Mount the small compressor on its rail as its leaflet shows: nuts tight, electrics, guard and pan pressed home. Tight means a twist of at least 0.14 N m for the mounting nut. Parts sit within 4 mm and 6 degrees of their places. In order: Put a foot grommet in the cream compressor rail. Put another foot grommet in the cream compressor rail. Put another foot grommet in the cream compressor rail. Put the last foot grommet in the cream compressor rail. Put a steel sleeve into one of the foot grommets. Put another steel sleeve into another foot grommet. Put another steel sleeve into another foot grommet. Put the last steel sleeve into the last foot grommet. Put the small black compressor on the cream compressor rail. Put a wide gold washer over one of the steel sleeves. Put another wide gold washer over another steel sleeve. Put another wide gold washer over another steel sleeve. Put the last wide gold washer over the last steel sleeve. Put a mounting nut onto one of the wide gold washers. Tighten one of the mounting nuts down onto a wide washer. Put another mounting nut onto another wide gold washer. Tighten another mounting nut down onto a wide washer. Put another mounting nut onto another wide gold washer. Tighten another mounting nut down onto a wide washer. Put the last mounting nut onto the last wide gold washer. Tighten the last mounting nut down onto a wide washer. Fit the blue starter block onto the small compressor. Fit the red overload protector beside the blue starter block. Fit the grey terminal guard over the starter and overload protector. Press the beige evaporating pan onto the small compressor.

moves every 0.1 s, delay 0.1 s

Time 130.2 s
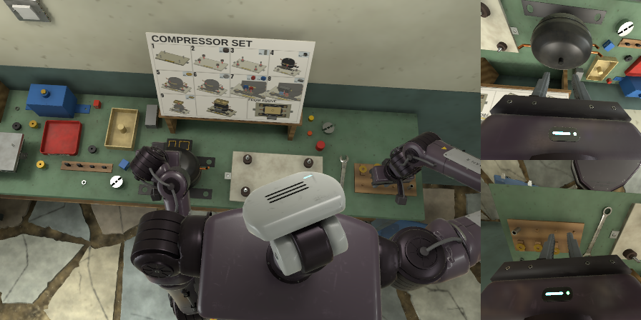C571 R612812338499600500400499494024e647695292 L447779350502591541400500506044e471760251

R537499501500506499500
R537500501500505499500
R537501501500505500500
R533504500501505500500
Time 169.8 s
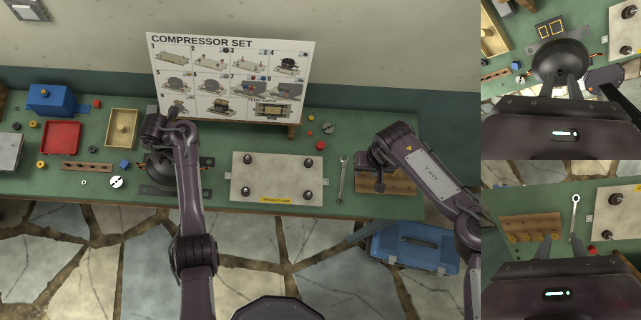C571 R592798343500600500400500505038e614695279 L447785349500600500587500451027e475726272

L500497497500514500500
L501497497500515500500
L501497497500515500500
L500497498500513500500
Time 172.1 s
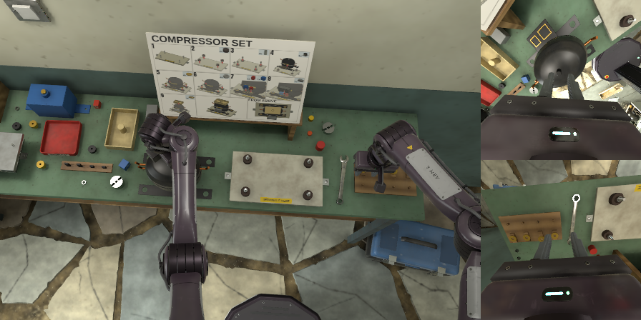C571 R593798343500600500400500505038e613694279 L448785349500600500567500426027e468732268

R510498495 L510498495 B502510500
R511499495 L511498495 B503510500
R511499494 L511499495 B503511500
R512499494 L512499495 B503512500
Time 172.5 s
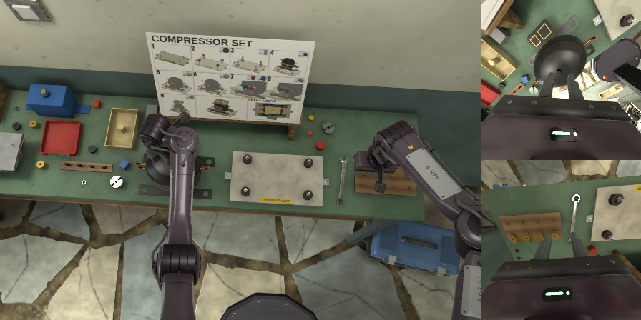C571 R593798343500600500400500505038e613694279 L448784349500600500567500426027e463733268

R513499495 L513499494 B503513500
R513499494 L512499494 B503513500
R513499493 L512499494 B503513500
R513499494 L514498494 B503514500
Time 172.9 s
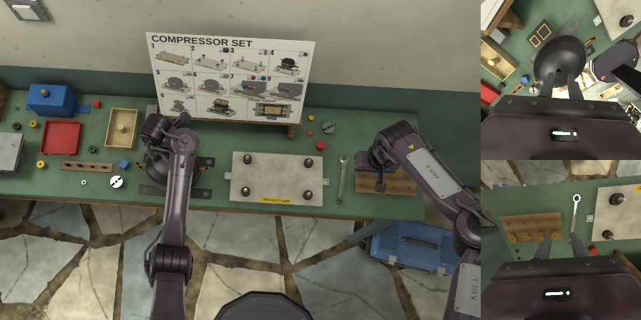C571 R593798343500600500400500505038e612693279 L448785349500600500567500426027e458735268

R514499494 L514498494 B504515500
R514499494 L514499494 B504515500
R514499494 L514499494 B504515500
R514499493 L514499494 B503515500
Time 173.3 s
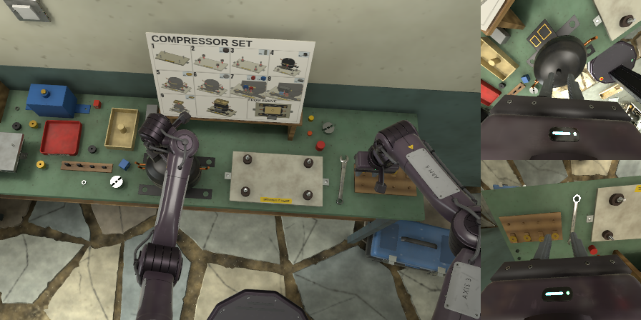C571 R593798343500600500400500505038e610693279 L448785349500600500567500426027e451737268

R515499493 L514498493 B504515500
R516498493e503497499 L515498493 B504516500
R516499494 L516499494 B504516500
R515499494 L516500494 B504516500
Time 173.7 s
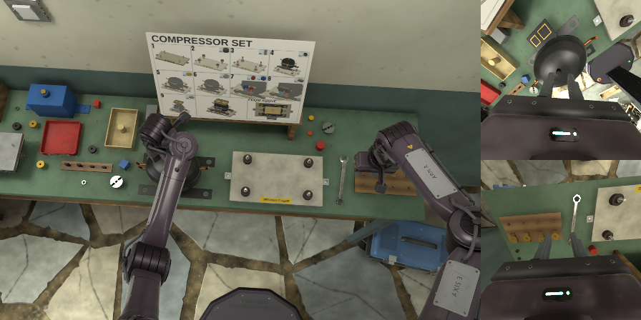C571 R593798343500600500400500505038e607691279 L448784349500600500567500426027e445737269

R516499493 L515499493 B504516500
R516499494 L515498493 B504517500
R515498494 L515498493 B504517500
R515498493 L515499494 B504516500
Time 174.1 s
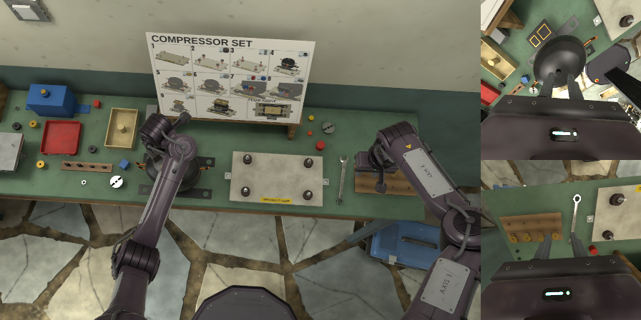C571 R593798343500600500400500505038e603691278 L448784349500600500567500426027e437738270

R515499493 L515499494 B504516501
R515500494 L516499493 B504516500
R515499494 L515499494 B504516500
R515498493 L515499494 B504516500
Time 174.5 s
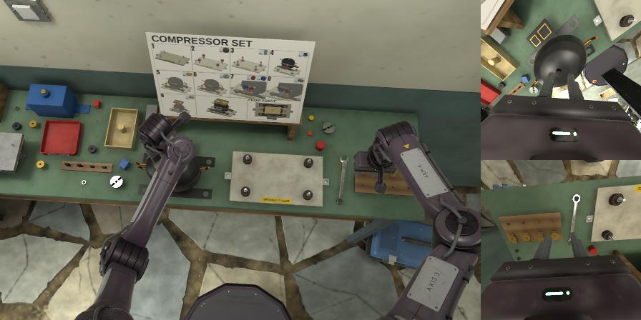C571 R593798343500600500400500505038e599691278 L448785349500600500567500426027e431739271

R515498493 L515498494 B504516500
R515499494 L514499494 B503516500
R514499494 L514499494 B503515500
R513499493 L514499493 B504515500
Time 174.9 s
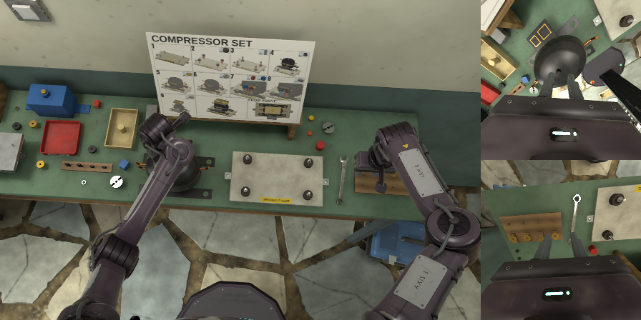C571 R593798343500600500400500505038e596691278 L448784349500600500567500426027e427739273

R513499494 L514499494 B504515500
R513499495 L513499495 B503514500
R512499494 L512499495 B503513500
R512498494 L511499494 B504513500
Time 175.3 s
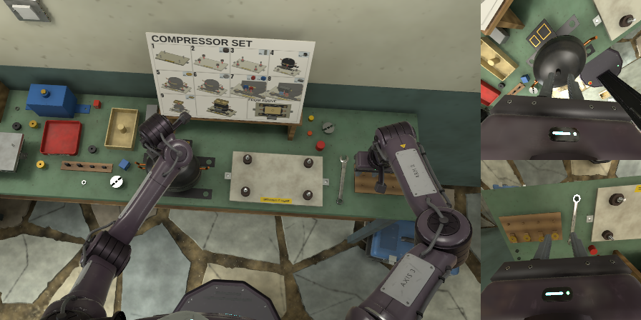C571 R593798343500600500400500505038e591691277 L448785349500600500567500426027e421740275

R512498494e499498502 L511499494 B503513500
R511499495 L511499496 B503513500
R510498496 L510498496 B503512500
R510499495 L509499495 B503511500
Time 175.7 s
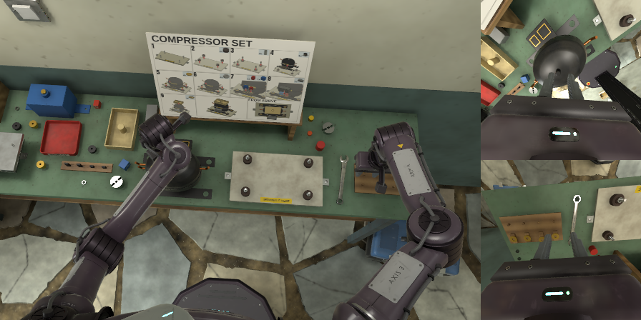C571 R593798343500600500400500505038e586689278 L448784349500600500567500426027e416740277

R509499495 L510499495 B502510500
R509499495 L510499495 B502510500
R508499495 L508498496 B502509500
R507499495 L506499496 B502509500
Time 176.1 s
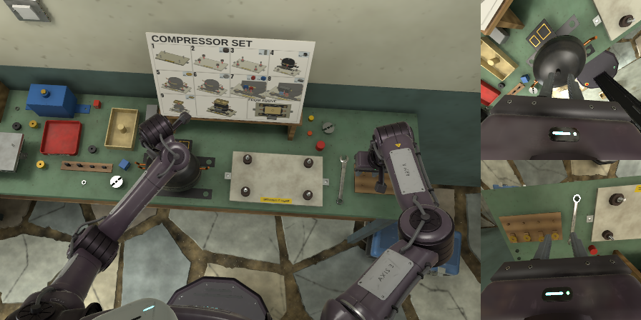C571 R593798343500600500400500505038e583690278 L448785349500600500567500426027e413740278

R506498496 L506499497 B502508500
R505498496 L506499497 B502507500
R505499497 L505499497 B502506500
R505499497 L505499496 B502506500
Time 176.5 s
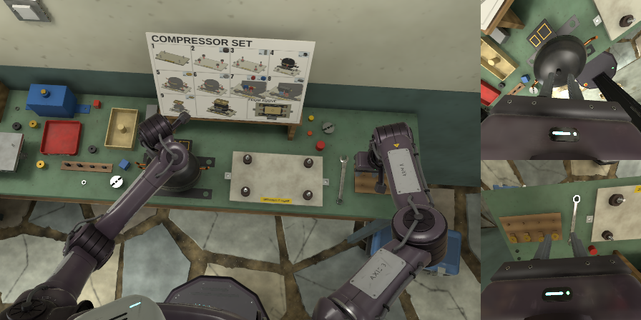C571 R593798343500600500400500505038e580690279 L448784349500600500567500426027e411740279

R504499497 L504499497 B501505500
R503498497 L502499497 B501504500
R501498497 L501499497 B501503500
R501498498 L501499498 B501503500
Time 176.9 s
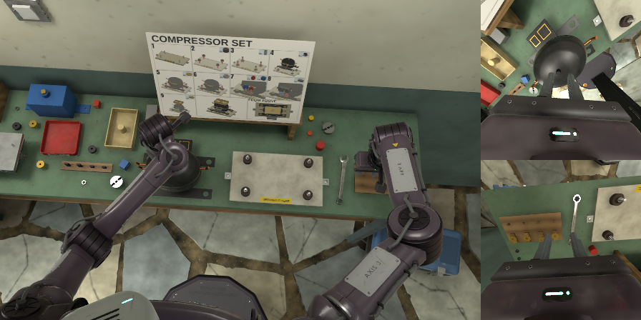C571 R593798343500600500400500505038e579690279 L448784349500600500567500426027e410740280

L501499498
R499499498
hold
hold
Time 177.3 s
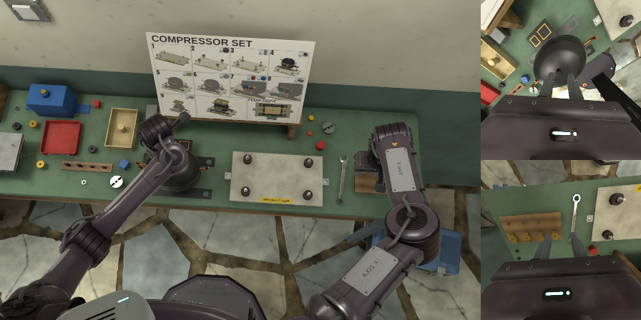C571 R593798343500600500400500505038e578690279 L448785349500600500567500426027e410740280

hold
hold
R493498499501498500503 L498500499500504500500
R486498499502495501497 L499501499500508500500e508504494
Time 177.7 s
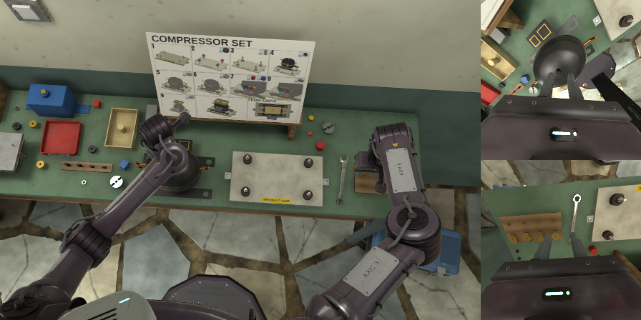C571 R593798343500600500400500505038e578690279 L448784349500600500567500426027e410740280

R478498500502492501500 L499501499500511500500e509506490
R470498501503488501500 L498500499500513500500e509505491
R464498501504486502497 L498500499500514500500e507503494
R461498501504485502500 L498501500501514499500e506502497
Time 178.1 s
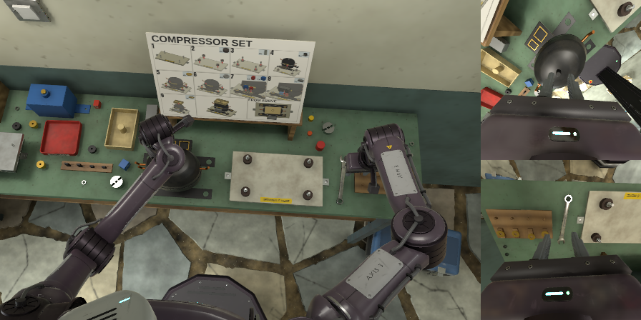C571 R582798344498600504401498489037e581688277 L448785349500600500552500414027e412743275

R460497501505485502497 L498502500501514499500e506502498
R461497501505486502500 L498501500500514500500e506501498
R462498501504485502497 L498501499500514500500
R461498501504485503497 L499501499500513500500
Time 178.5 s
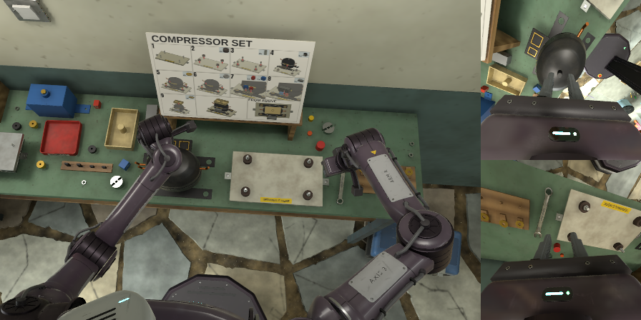C571 R567798344494599509405497470034e582687276 L447786349500600500534500406027e413744274

R461498500504485503497 L498504499500512500500
R461498500504485502500 L498507500500510500500
R461498500504485502497e492500510 L499510499500507500500
R460498500504485502497e491499510 L499510498500504500500
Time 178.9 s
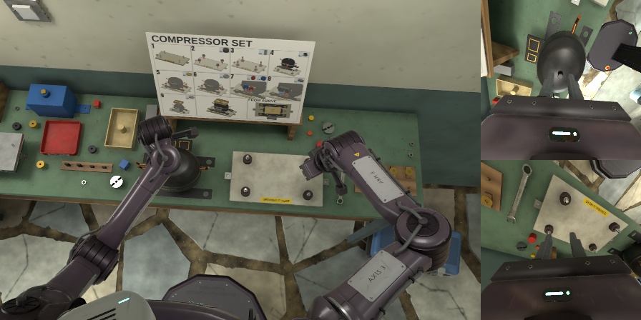C571 R548797345487598513416496445029e580687278 L447789350500600499515499401027e415745272

R461498500505485502500e491501511 L499506498
R462498501505485503497
R461498501504485503500
R460498500504485502500
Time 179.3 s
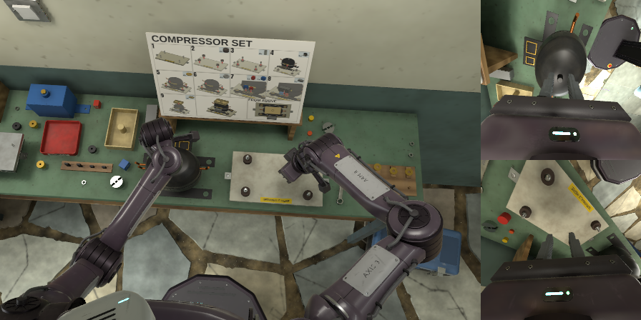C571 R533797346481597516430497429026e578687281 L447791349500600499512499401027e416745271

R460499500504486503500
R460500500504486504500
R459501500503485504497e482504515
R459501501502485505500e479503517
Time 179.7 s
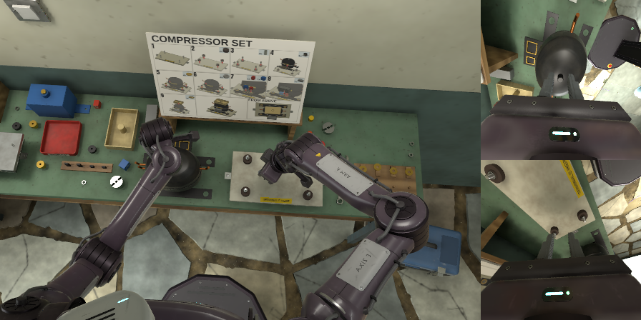C571 R513797347471594516450499413029e571689287 L447791350500600499512499401027e416745271

R459500502502486506500
R459501500502486506500
R460501501502486505500
R460501501502486505500
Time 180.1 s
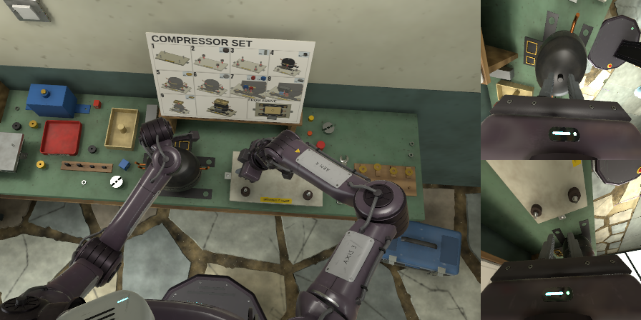C571 R495798347460591511471499404026e562692293 L447791350500600499512499401027e416745271

R461501500502486506500
R464501500502487505500e474505512
R474501499501491503503
R484500500501495502500
